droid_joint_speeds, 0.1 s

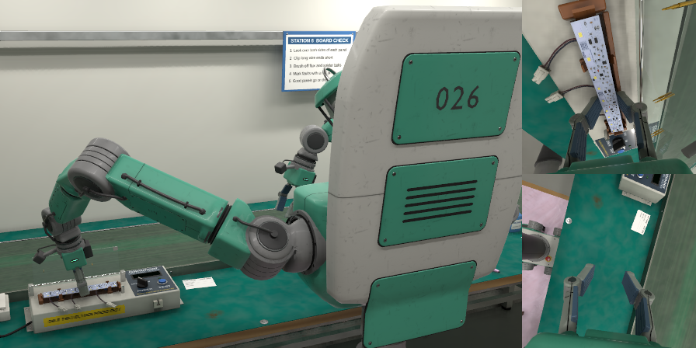R joints 128 13 62 100 -50 -49 -24, 459 34 241, 6 35 -94, 100 5 8, 46. L joints 134 50 3 80 -29 -48 -108, 520 585 76, 14 -20 -97, 99 0 14, 25. Torso joints 230. Base. Camera -1013 765 801, 88 -39 -27, -40 -92 2

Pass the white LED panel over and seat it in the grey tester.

[0.00, 0.00, 0.00, 0.00, 0.00, 0.00, 0.00, 0.60, 0.00, 0.00, 0.01, 0.00, 0.00, -0.01, -0.01, 0.65, 0.000, 0.000, 0.000, 0.00]
